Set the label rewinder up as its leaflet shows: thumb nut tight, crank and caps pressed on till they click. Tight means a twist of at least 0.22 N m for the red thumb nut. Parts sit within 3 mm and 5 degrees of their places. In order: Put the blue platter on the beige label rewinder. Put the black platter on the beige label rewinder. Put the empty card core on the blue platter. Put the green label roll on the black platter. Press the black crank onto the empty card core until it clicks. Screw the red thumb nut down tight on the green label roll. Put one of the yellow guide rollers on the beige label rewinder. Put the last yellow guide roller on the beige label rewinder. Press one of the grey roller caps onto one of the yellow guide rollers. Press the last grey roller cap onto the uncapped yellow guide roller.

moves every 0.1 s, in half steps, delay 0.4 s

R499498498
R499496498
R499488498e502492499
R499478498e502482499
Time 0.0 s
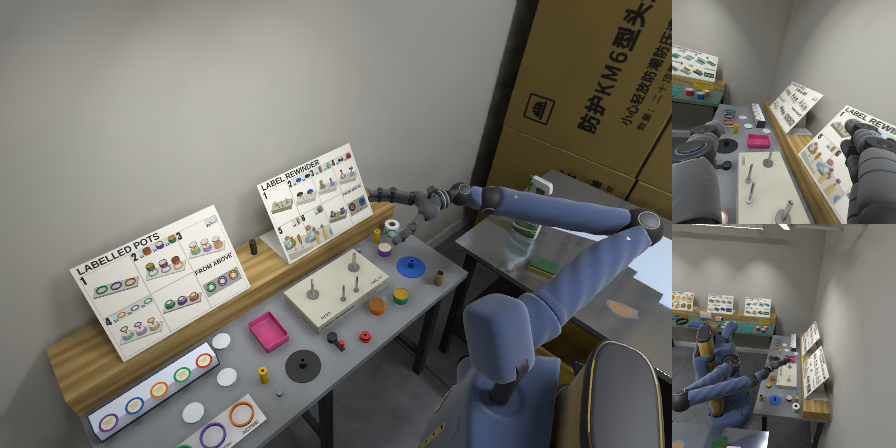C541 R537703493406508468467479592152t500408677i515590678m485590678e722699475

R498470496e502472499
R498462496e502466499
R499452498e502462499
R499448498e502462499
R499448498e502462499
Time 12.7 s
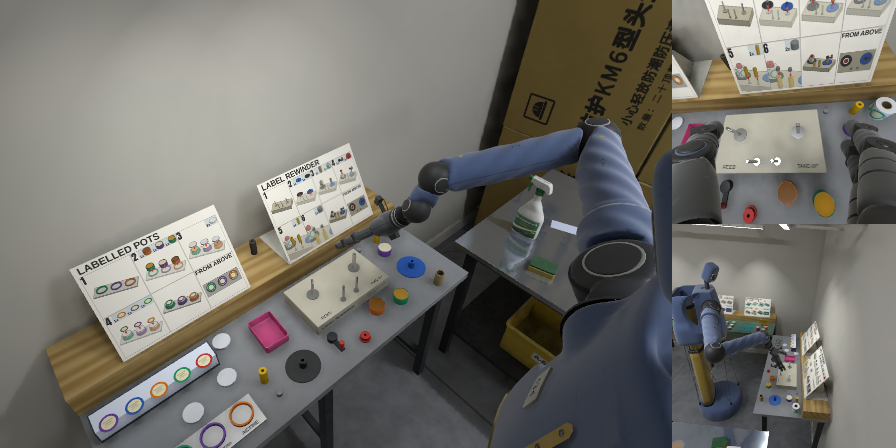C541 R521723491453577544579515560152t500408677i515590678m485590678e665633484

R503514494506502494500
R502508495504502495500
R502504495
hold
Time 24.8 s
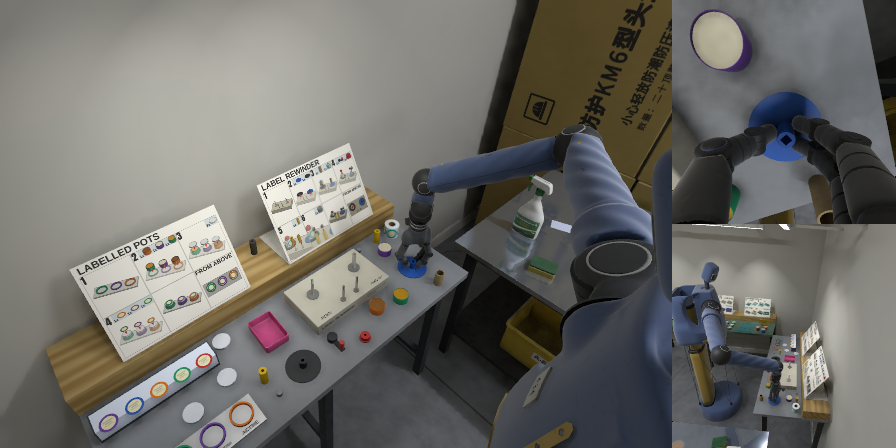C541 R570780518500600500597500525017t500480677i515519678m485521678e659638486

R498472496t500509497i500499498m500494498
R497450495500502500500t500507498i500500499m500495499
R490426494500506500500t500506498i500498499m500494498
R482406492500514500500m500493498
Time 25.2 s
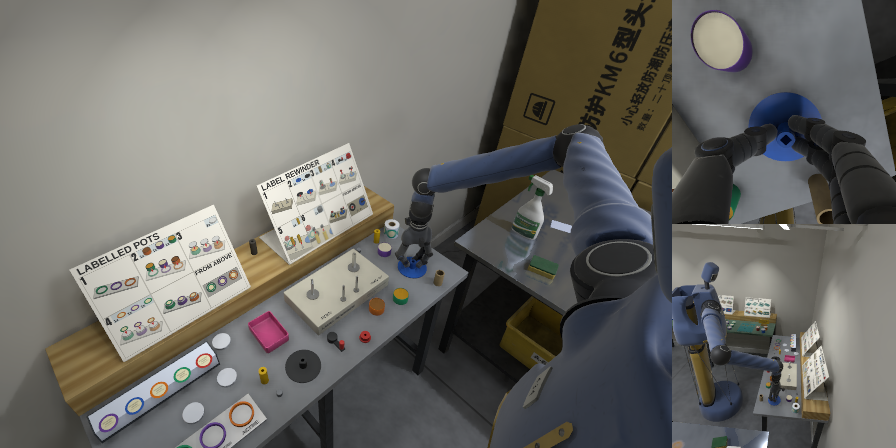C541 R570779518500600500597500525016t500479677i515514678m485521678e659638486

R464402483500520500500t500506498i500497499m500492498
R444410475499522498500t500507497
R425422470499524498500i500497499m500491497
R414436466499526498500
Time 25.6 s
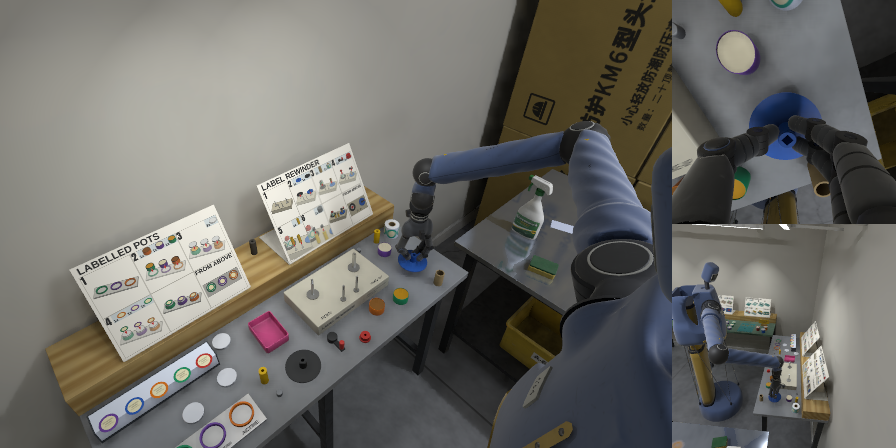C541 R569767517500600500598500522013t500483676i515515677m485521678e662636486

R410448462499524498500
R409458460499522498500
R418470464500516500500e428506518
R438488472500510500500e440496514
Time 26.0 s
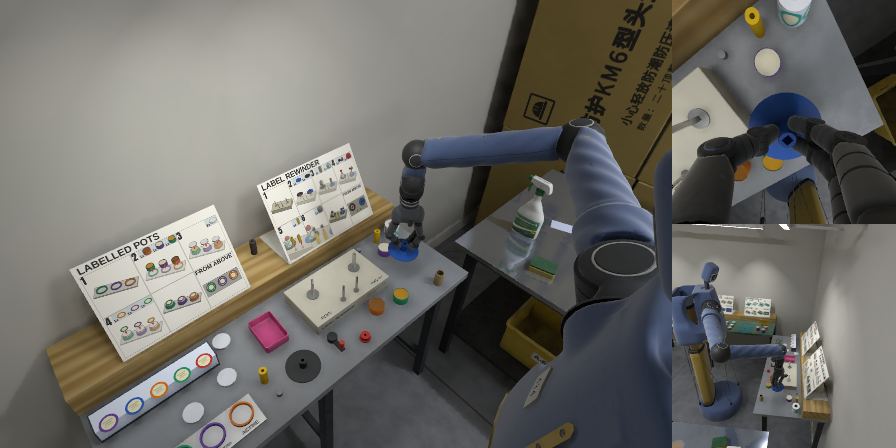C541 R558751513499600500600501507012t500483676i515514677m485521679e659634487

R461496482e457498509
R485498490e480502504
Re498500501
hold
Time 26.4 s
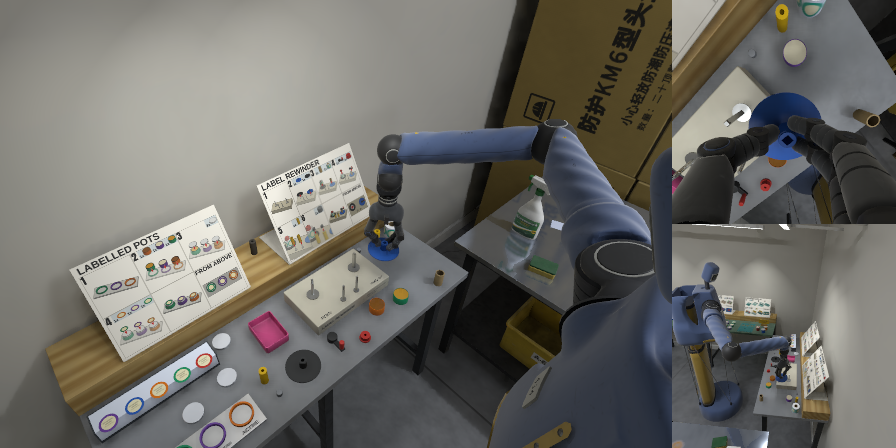C541 R537742506500600500600500490012t500483676i515514677m485521678e644637491

hold
hold
hold
hold
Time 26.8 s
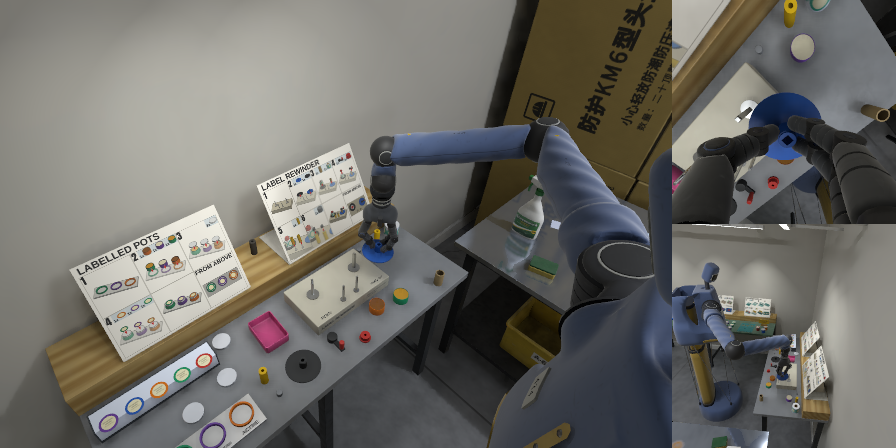C541 R534742504500600500599500489012t500483676i515514677m485521678e639636492

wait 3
R479500500499500498500
R459502504498498496500e444494509
R444506505495496496500e422486512
R438504506496496497500e422478510
R441504504498498496500e422478507
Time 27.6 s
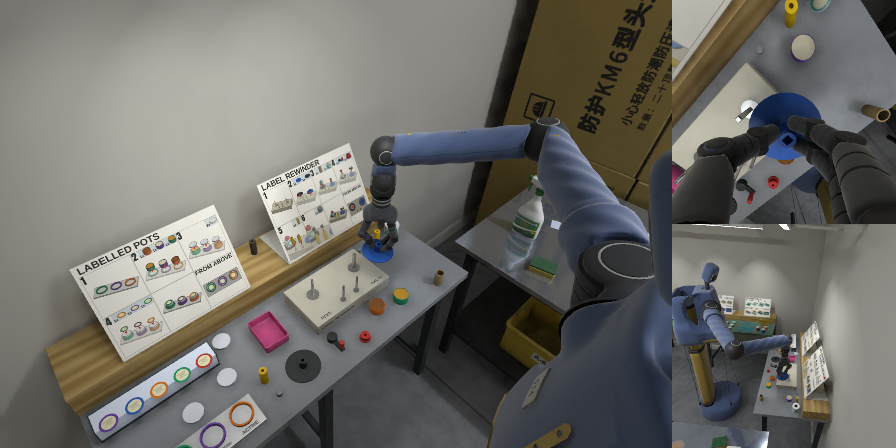C541 R534742504500600500599500489012t500483676i515514677m485521678e639636492

R450500504498498496500e428482504
R465502503e447490503
R476508501e464492501
R487510500e474496502
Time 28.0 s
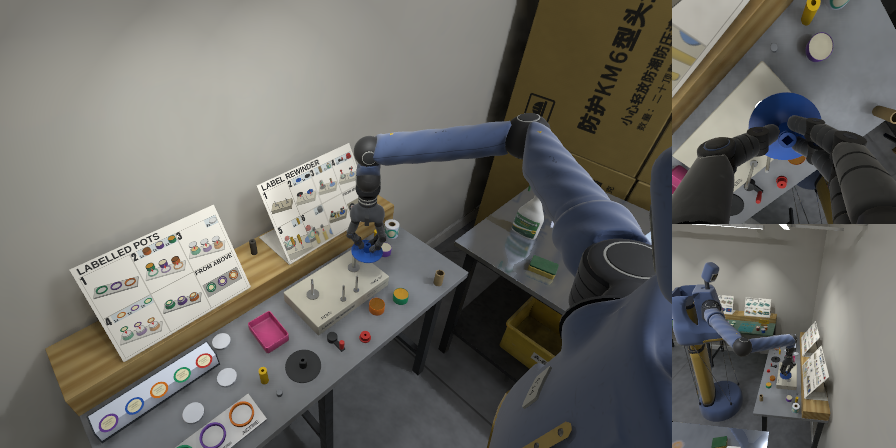C541 R523744506503600497600497492012t500483676i515514677m485521678e625633494

R495510498e481492503
R502520495t500506498i500498500m500490496e486500503
R500522496e486502503
R501536497
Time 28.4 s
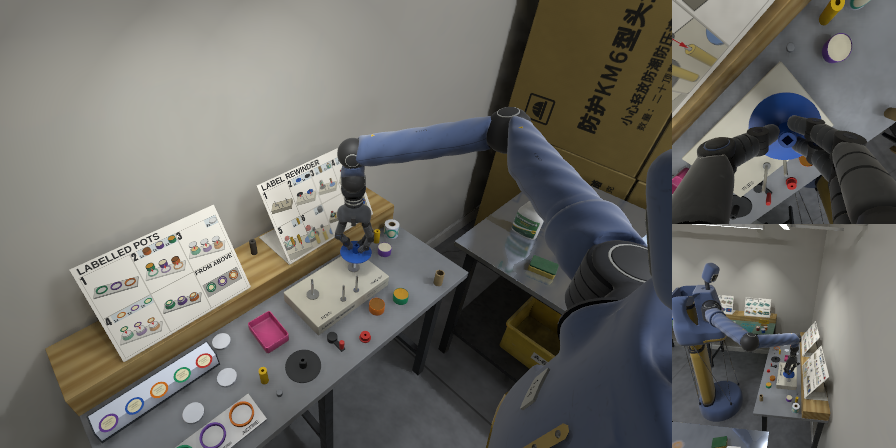C541 R514746507505600496600495493012t500483676i515514677m485521678e613630495

R501548497
R501554497
R501550497
R500538496
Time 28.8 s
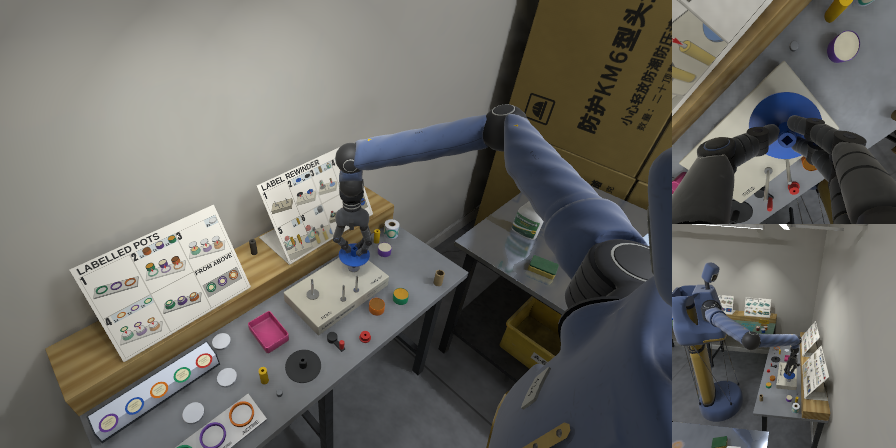C541 R514750507505600496600495493012t500483676i515514677m485520678e611628495

R500524496
R502510495
hold
R501500497
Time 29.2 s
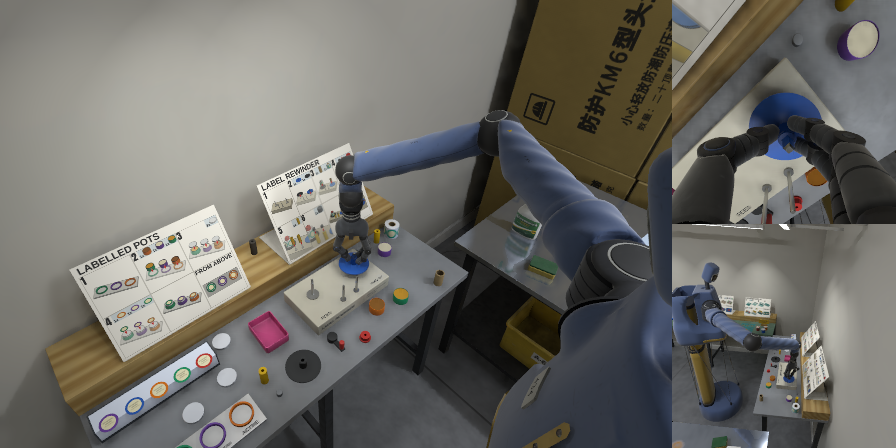C541 R514762507505600496600495493012t500483676i515513678m485520678e608633495

hold
Rt500505499i500499500m500493498
Rt500502500m500497500
Rt500499500i500501500m500501500
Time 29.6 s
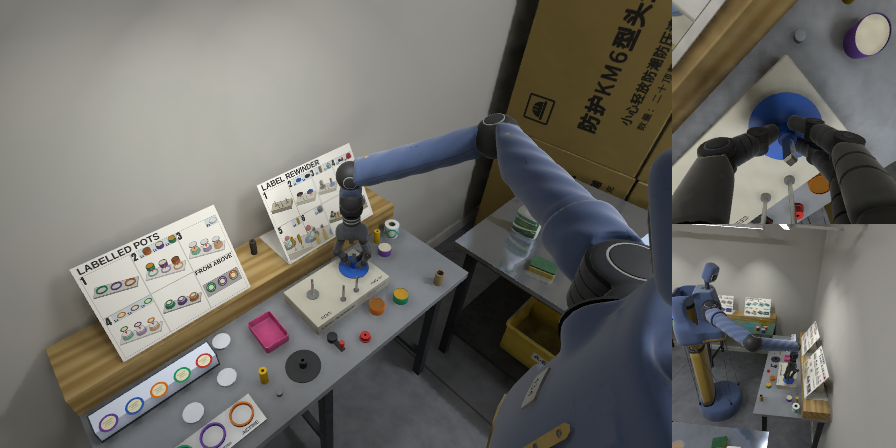C541 R514765507504600496600495493012t500483676i515513678m485520678e608634494

Rt500498500i500502500m500502500
Rt500496500i500504500m500503500
Rt500496500i500505500m500504500
Rt500488500i500516500m500511500
Ri500514500m500508500
R501494497i500509500m500503500
Rt500497500
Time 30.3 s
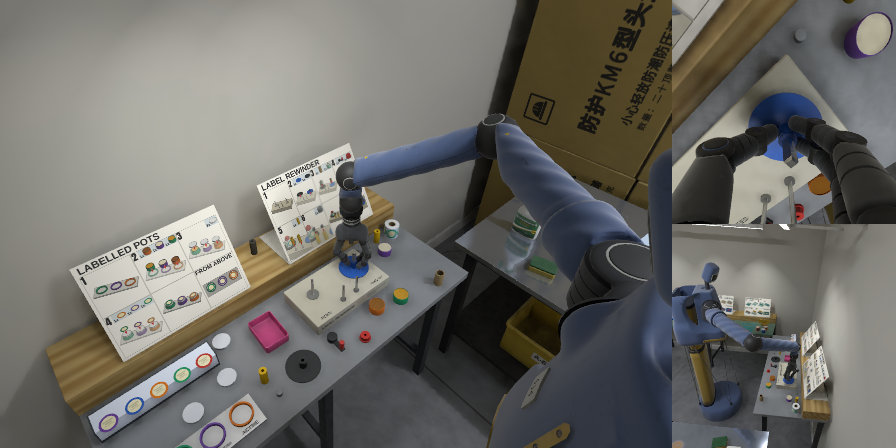C541 R514766507504600496600495493015t500481677i515515678m485523678e607635494

Rm500499500
hold
hold
hold
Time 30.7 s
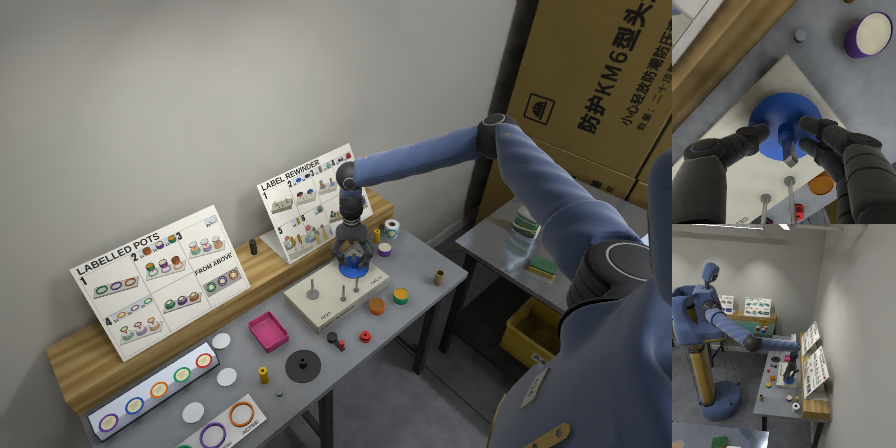C541 R514766507504600496600495493039t500469677i515530678m485531678e608634494

R501490497
R501470497
R499446498500498500500
R498418496500494500500e504466503
R494402492500490500500
R485412467500484500500
R474436439502478499500
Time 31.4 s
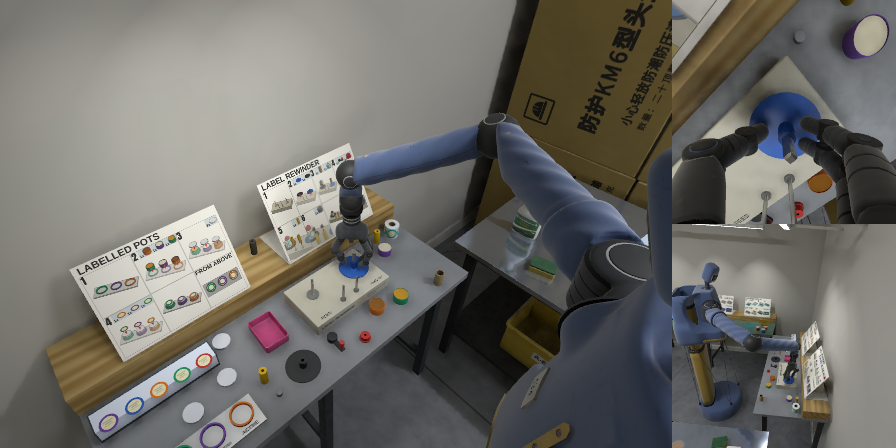C541 R513763507504600496600495492040t500468677i515530678m485531678e608634494

R464468415502474499500
R456492401500472500500
R455508395500470500500
R456512396500470500500e428448493
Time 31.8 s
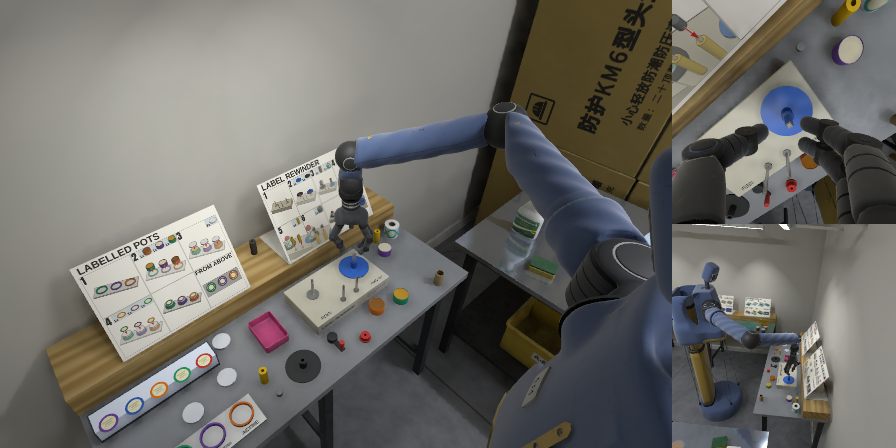C541 R512745505503600497600497500040t500468677i515530678m485531678e611626495

R458514395498470501500e422446489
R454510388499466503500e424466488
R456512392499468503500
R458514395499468503500
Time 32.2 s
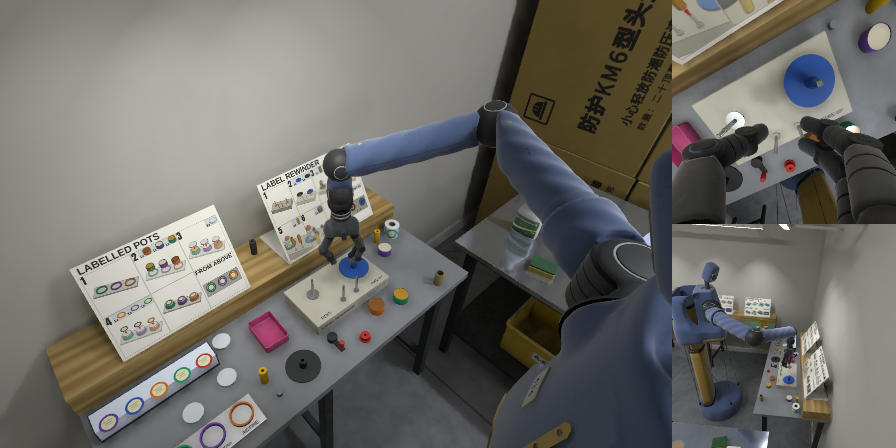C541 R503743485504600499598496521040t500468677i515530678m485531678e603626494

R458516395499468503500
R456514396499470503500e427510482
R457518398499472503500e422510478
R459522397499472503500e423518475
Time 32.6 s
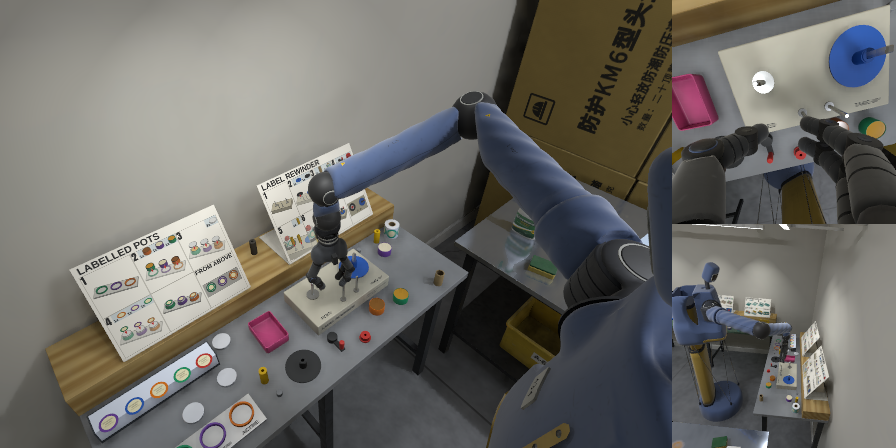C541 R493746463503600500590497543040t500468677i515530678m485530678e586618492

R461530401499474503500e421524470
R462538407498476501500e426534471
R468540422498480501500
R479542439499484503500e460548480
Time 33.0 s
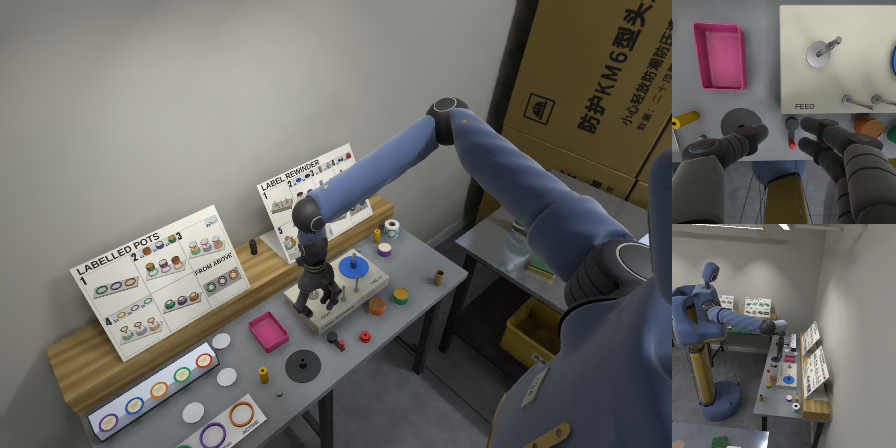C541 R484750441502600501578498563040t500468677i515530678m485531678e569620487

R485532458499490503500
R492524477
R496514484
R497508490
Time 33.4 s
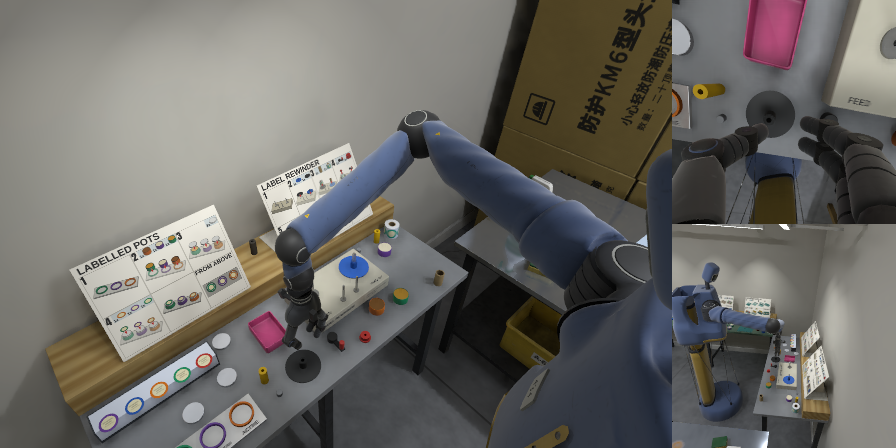C541 R476759422501600501565499576040t500468677i515530678m485531678e552626481

R499502494
hold
hold
hold
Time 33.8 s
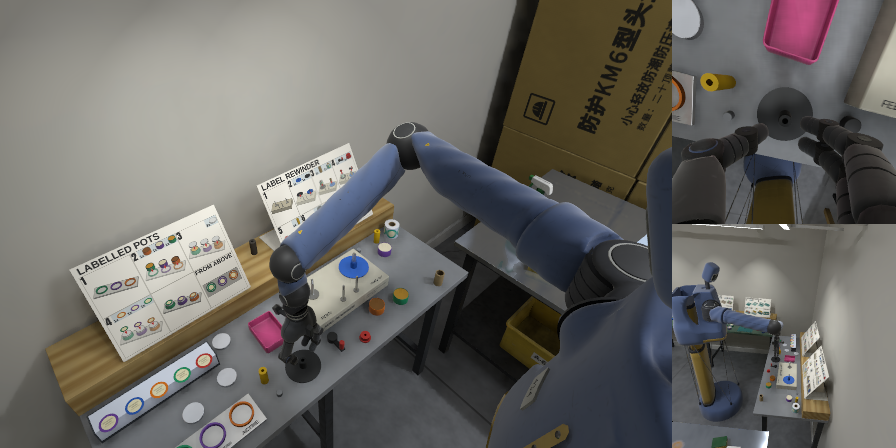C541 R473765415501600500562499579040t500468677i515530678m485531678e547632478

hold
R501498497500498500500
R500498500
hold
hold
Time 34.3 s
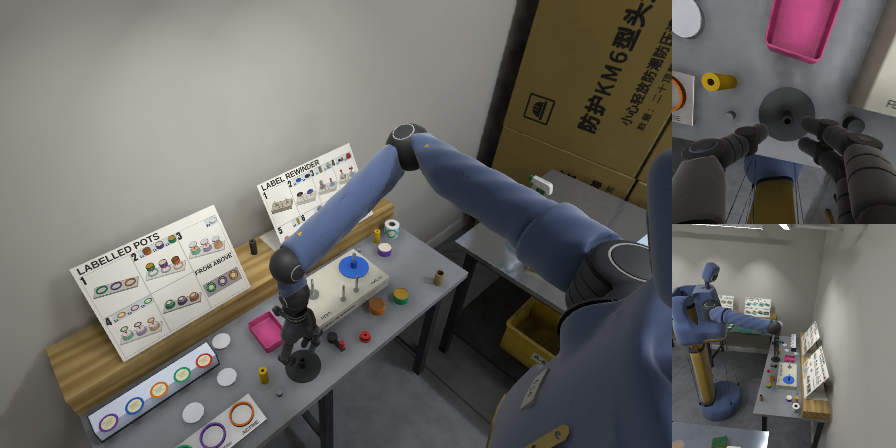C541 R473765415500600500562500579040t500468677i515530678m485531678e546633478

hold
R502518499
R502538504
R502546504
R501540502
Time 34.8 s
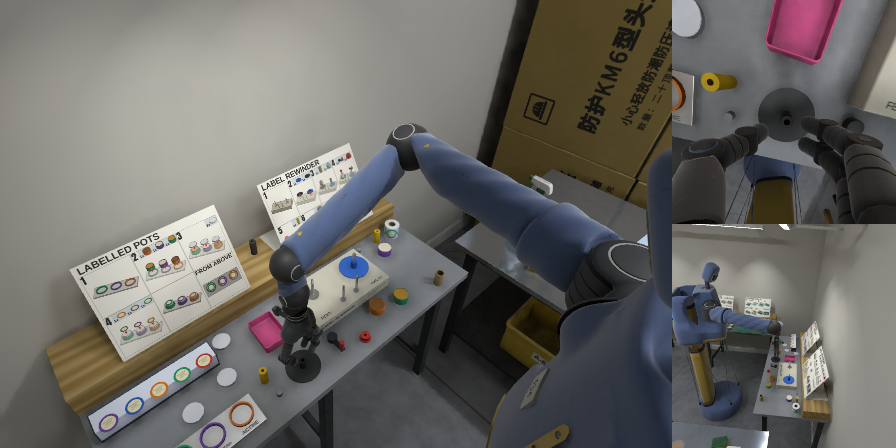C541 R473766415500600500561500579040t500468677i515530678m485531678e546633478

R502532499
R503522496
R501512497
R501506497
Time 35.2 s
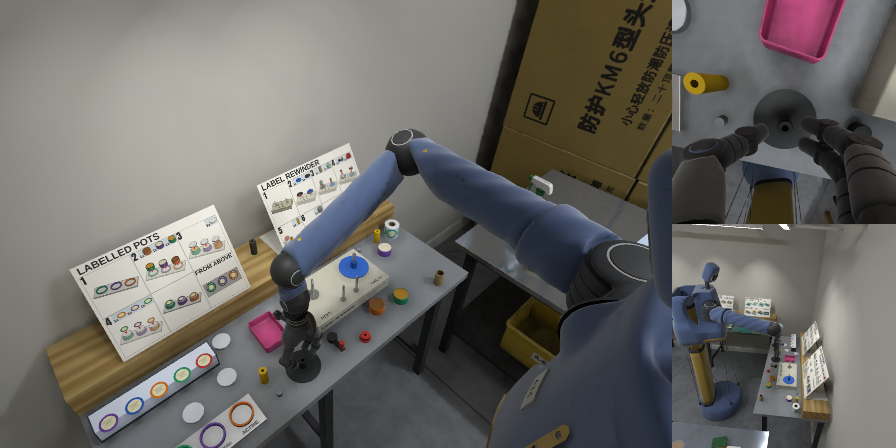C541 R473772416501600500561500579040t500468677i515530678m485531678e546637477

R501502497
hold
hold
hold
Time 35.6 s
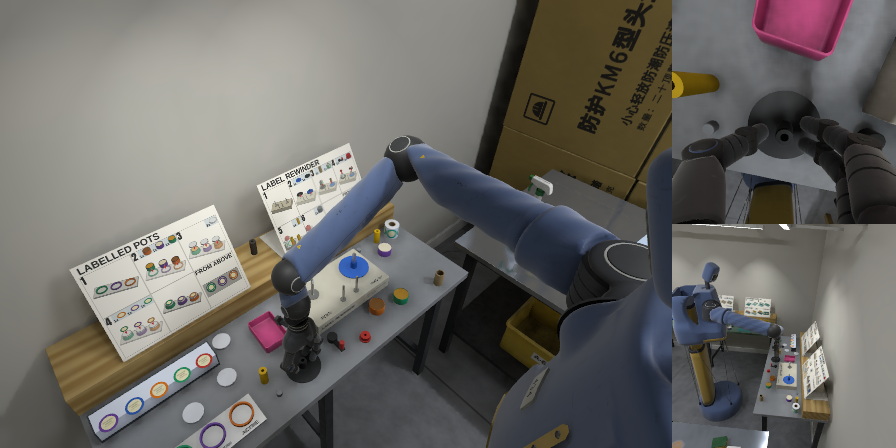C541 R473778416501600500561500579040t500468677i515530678m485531678e546641477

Rt500505500i500496500m500495500
hold
Rt500505500i500496500m500494500
Rt500505500i500496500m500494500
Rt500505500i500496500m500495500
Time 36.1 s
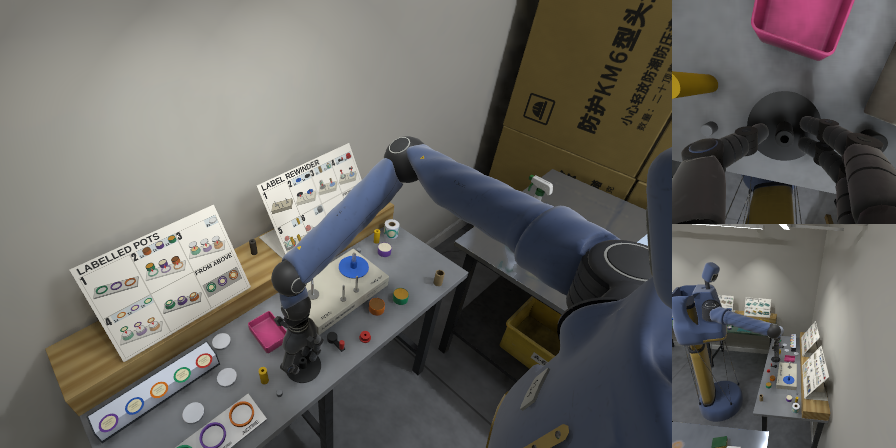C541 R473779416500600500561500579040t500468677i515530678m485530678e546641477

Rt500505500i500496500m500494500
Rt500505500i500496500m500494500
Rt500505500i500496500m500494500
Rt500505500i500496500m500494500
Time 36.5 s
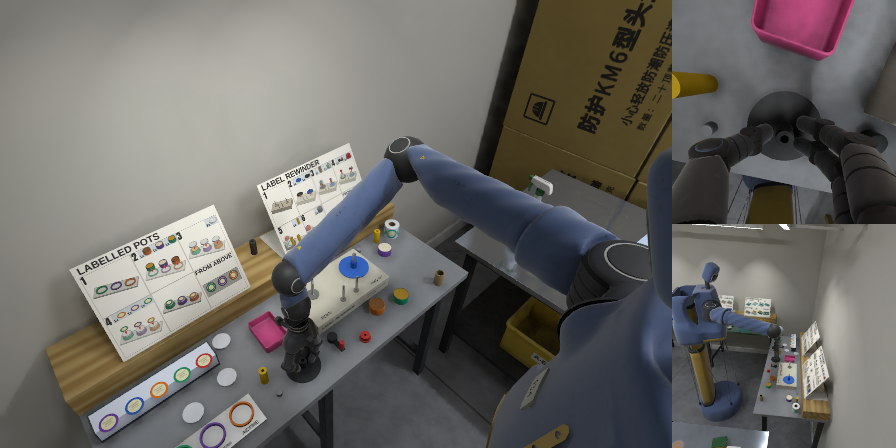C541 R473779416500600500561500579026t500475677i515525678m485523678e546641477

Rt500500499i500496500m500499499
R501494497t500499499i500496500
R501488497i500496500
R502472499i500496500
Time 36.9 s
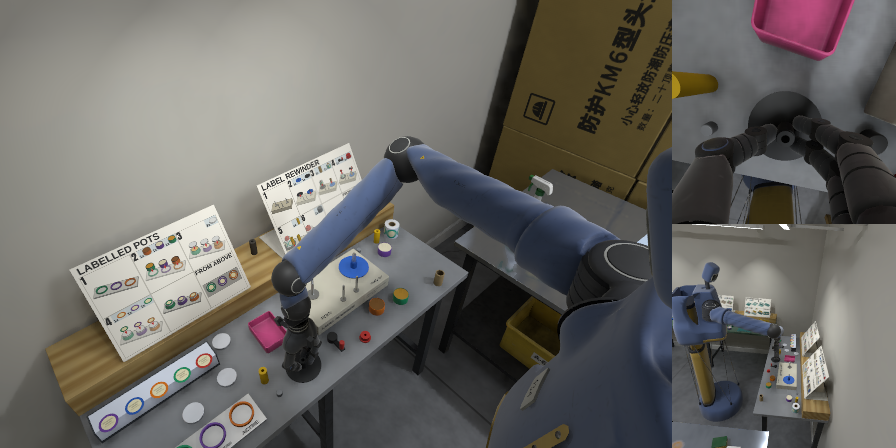C541 R473779416500600500561500579016t500480677i515520678m485518679e546641477

R501450502i500495500e508472507
R499426507500502500500i500495500e516456512
R500408518i500495500e525444516
R504404537500504500500i500495500e536444521
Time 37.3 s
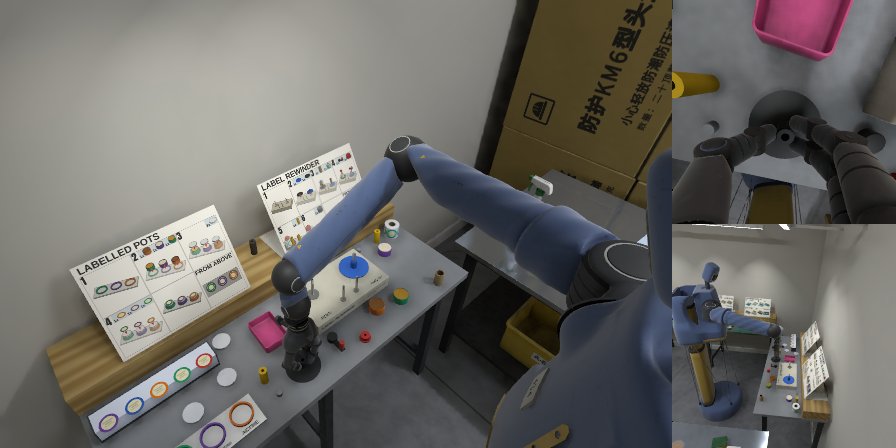C541 R473778416500600500561500579015t500479676i515516678m485517678e546640477

R504414559t500501500i500499500m500499500e547446525
R506428580499504498500t500505499i500498499m500497499e552456522
R505440590499506498500t500504500i500498500m500496500e555466523
R507454594t500504500
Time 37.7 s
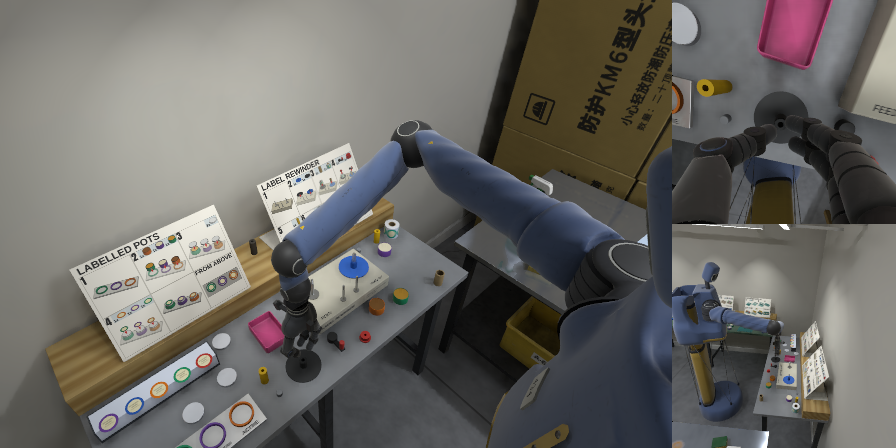C541 R473761420500600500562500578012t500479676i515510678m485517678e549631479

R504458597502504499500t500503501m500497501
R508478584t500504500m500496500
R504490563t500504500m500495500
R503498539t500505500m500495500
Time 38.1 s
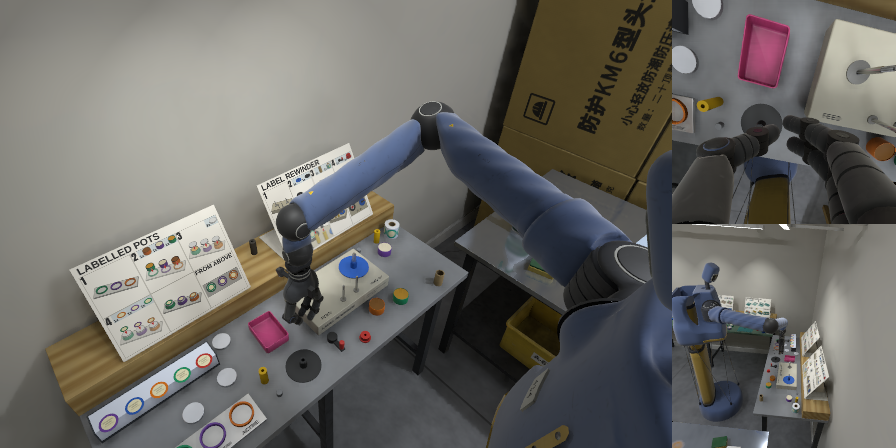C541 R474747438500600499565501576005t500483676i515507678m485514677e561621485

R501500515m500496500
Rt500501500i500499500m500499500
Rt500503499i500497499m500497499
Rt500506497i500495498m500495498
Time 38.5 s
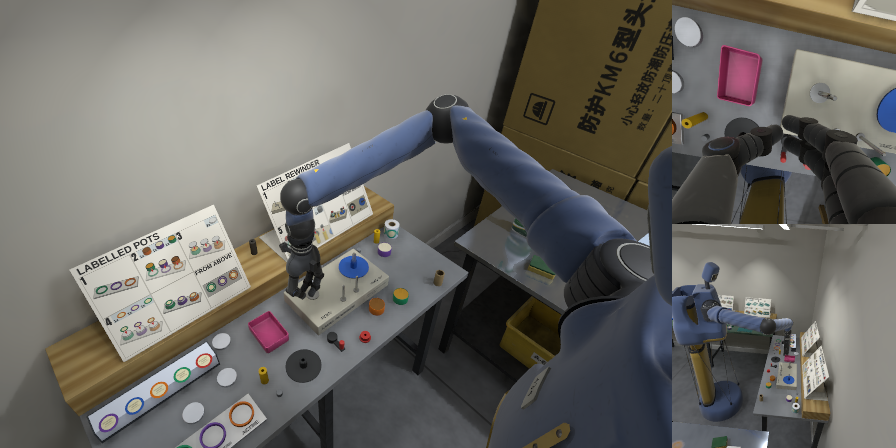C541 R475743455500600499566500575000t500488676i515507678m485510678e570618488

R500500487t500503498i500498498m500498498
R498510467t500492500i500509500m500509500
R498520445t500482501i500514500m500520501
R497530422500498500500t500478501i500523501m500523501e465516489
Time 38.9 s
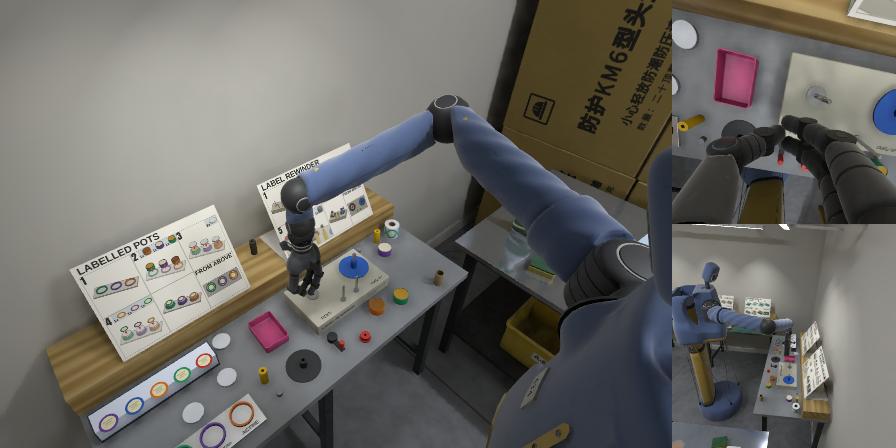C541 R475743456500600500566500575000t500491676i515505678m485506678e571618488

R498534411500496500500t500484501i500519501
R496538407500496500500
R497542409500496500500
R497546413500496500500
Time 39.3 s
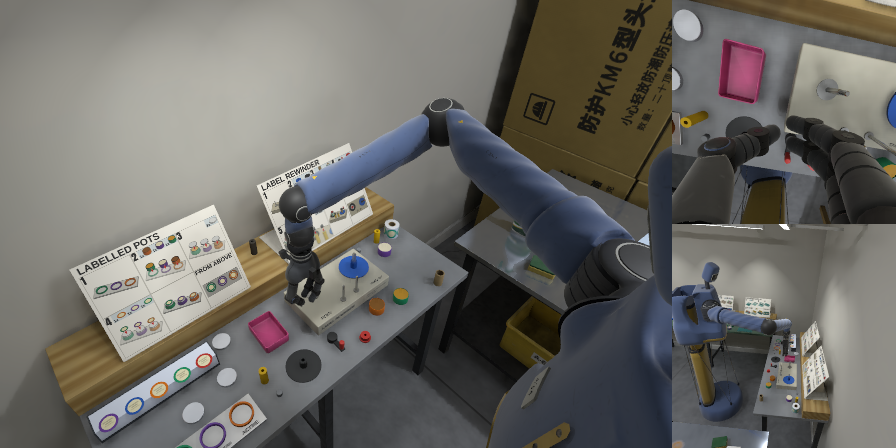C541 R475747448500600500566500575014t500480676i515515677m485518678e568620487

R498544424498496501500
R499538442
R499528460501498502500
R499520473
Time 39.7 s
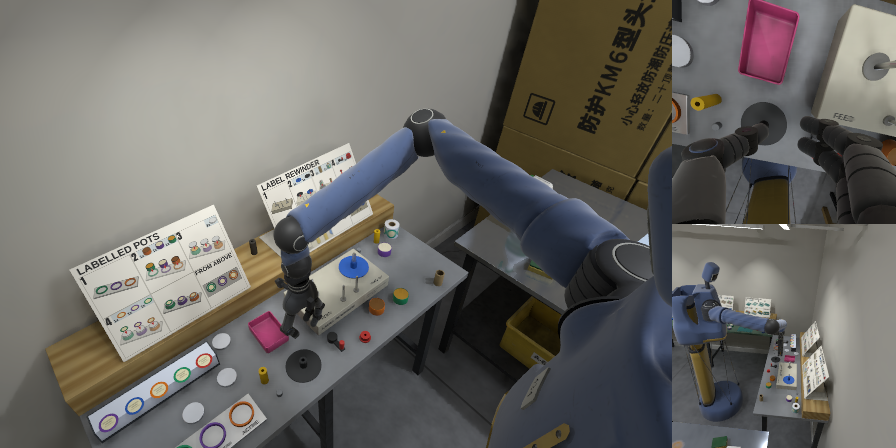C541 R474756429501600500564499577040t500468677i515530678m485530678e557625483

R500512482e490510494
R501508488e494504497
R501504493
R502500495
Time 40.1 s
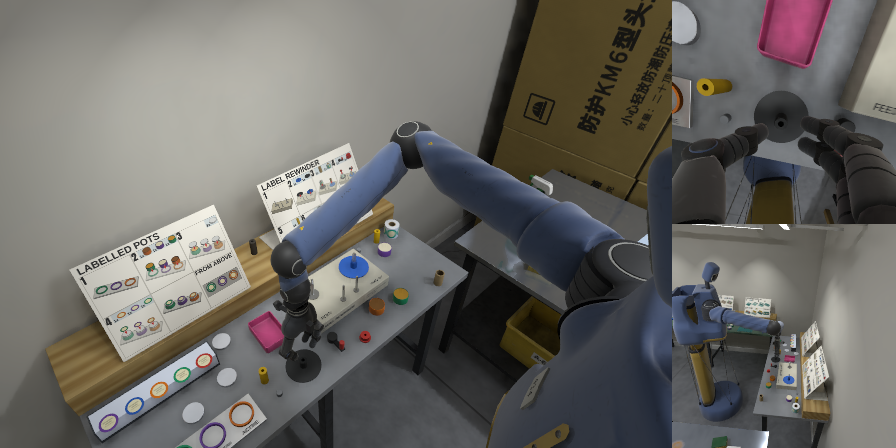C541 R473764418500600500562500578040t500468677i515531678m485530678e549632479

hold
hold
hold
R502516499
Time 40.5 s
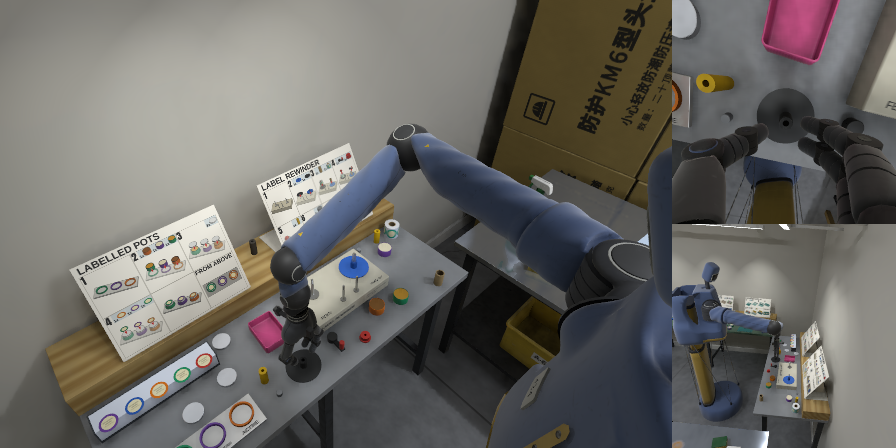C541 R473766416500600500562500578040t500468677i515531678m485530678e547633478

R502536499
R502542499
R500536500
R502528499
R501518497
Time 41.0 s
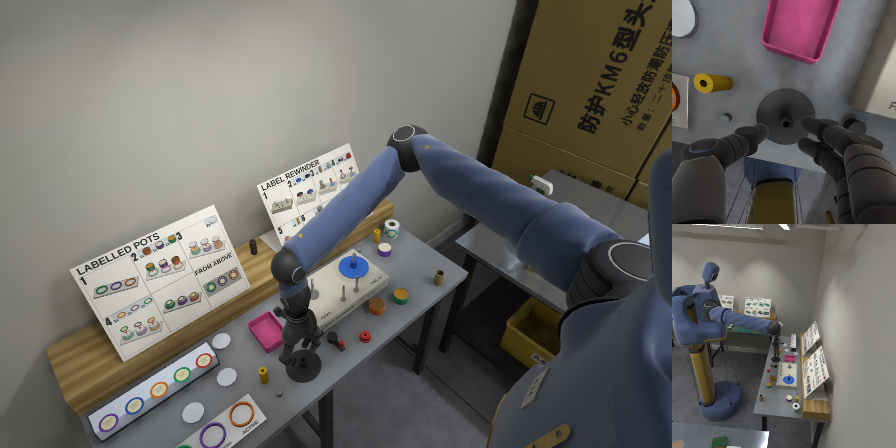C541 R473769416500600500562500578040t500468677i515531678m485530678e547634478

R501508497
R501506497500500500500
hold
hold
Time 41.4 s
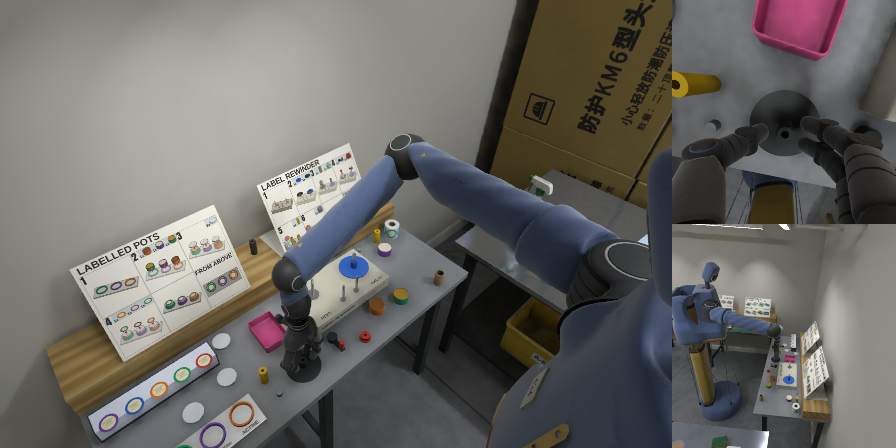C541 R473777416500600500562500578040t500468677i515531678m485530678e546639477

hold
Rt500505500i500495500m500496500
hold
Rt500505500i500495500m500496500
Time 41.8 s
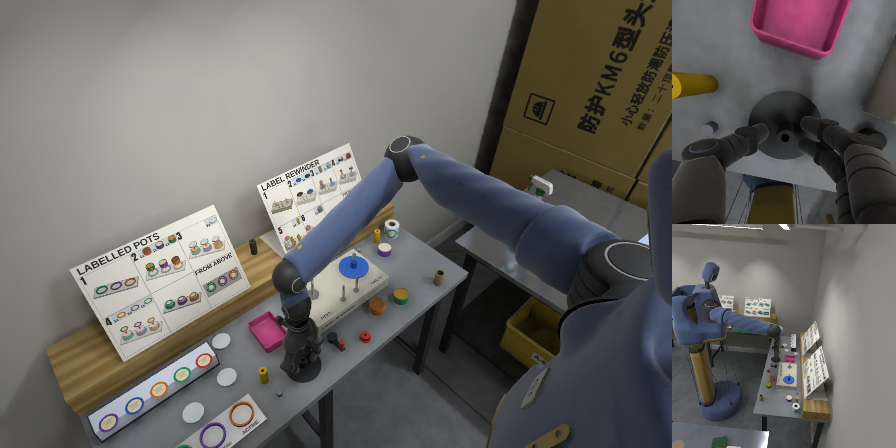C541 R473778416500600500562500578040t500468677i515531678m485530678e546641477

Rt500505500i500495500m500496500
Rt500505500i500495500m500496500
Rt500505500i500495500m500496500
Rt500505500i500495500m500496500
Rt500505500i500495500m500496500
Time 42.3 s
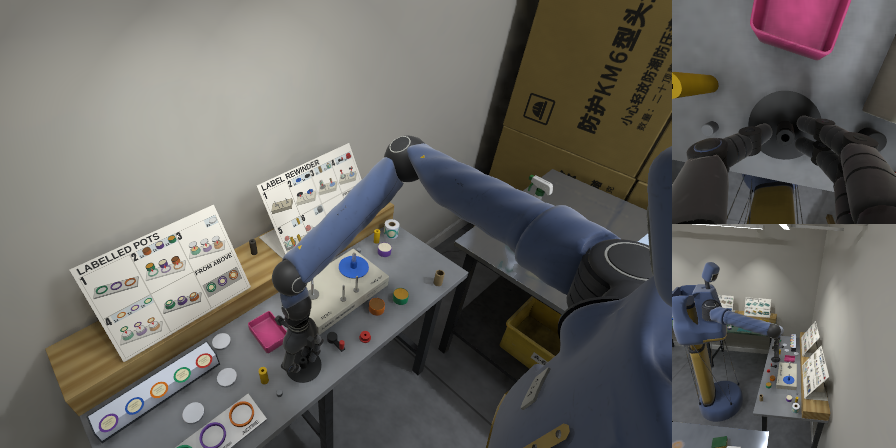C541 R473778416500600500562500578030t500473677i515526678m485526678e546640477

Rt500505500i500495500m500496500
Rt500505500i500495500m500496501
Rt500500499i500498500m500496501
Rt500503498i500498499m500499499
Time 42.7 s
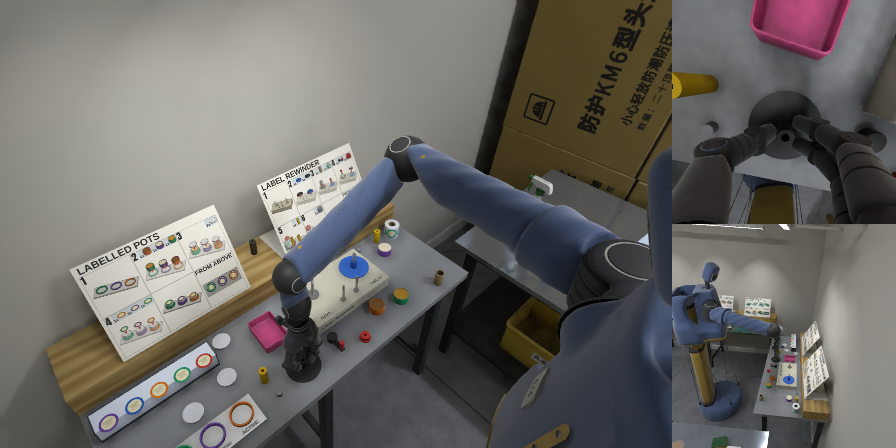C541 R473778416500600500562500578018t500480677i515520678m485521678e546640477

Rt500506497i500496498m500497498
Rt500509497i500495498m500496498
R501494497m500495498
R501488497i500495498
R501472497m500494498
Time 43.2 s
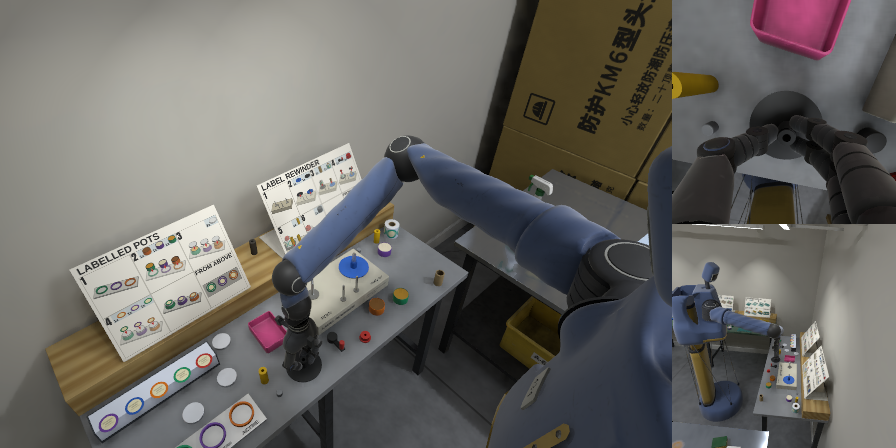C541 R473778416500600500562500578013t500482677i515516678m485518679e546640477

R500450500
R500426509e516456512
R500408518500502500500e525444516
R504404537499504498500
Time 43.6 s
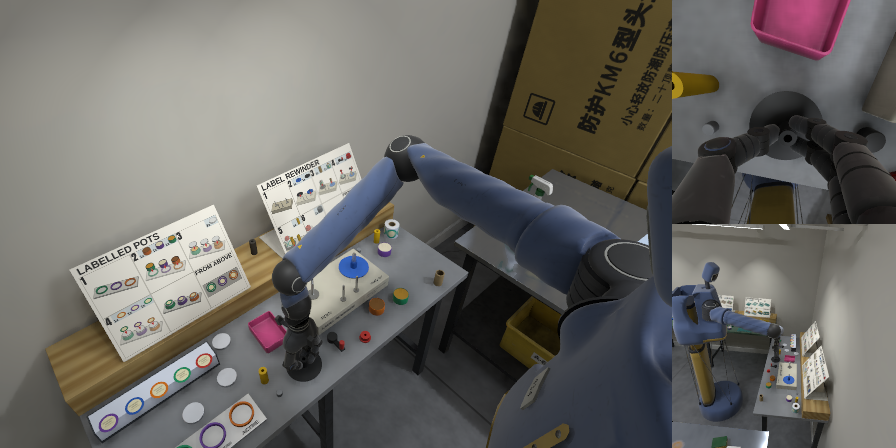C541 R473778416500600500562500578011t500484676i515516678m485519678e546640477

R504412559499504498500
R506428579499504498500
R505442590500504500500
R506454596502504499500e554470521
